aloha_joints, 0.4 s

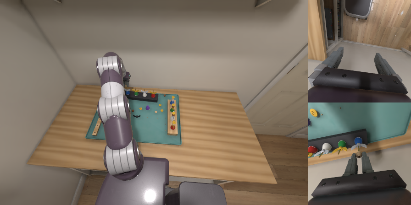R joints 74 53 6 67 -8 40 26, 203 -742 939, -2 -24 -97, 100 -7 0, 18. L joints -16 4 25 97 0 54 16, 404 88 1074, 0 0 -100, 0 100 0, 94. Torso joints 725. Base. Head -86 52. Camera -53 -78 1594, 4 -61 -79, -100 -7 0
[-0.281, 0.072, 0.431, 1.697, 0.001, 0.943, 0.280, 1.00, 1.284, 0.934, 0.111, 1.171, -0.138, 0.702, 0.453, 0.19, 0.725, 0.000, 0.000, 0.000, -1.499, 0.909]

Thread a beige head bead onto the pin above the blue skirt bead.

[-0.281, 0.072, 0.431, 1.697, 0.001, 0.943, 0.281, 1.00, 1.284, 0.935, 0.115, 1.174, -0.139, 0.690, 0.454, 0.16, 0.725, 0.000, 0.000, 0.000, -1.497, 0.909]
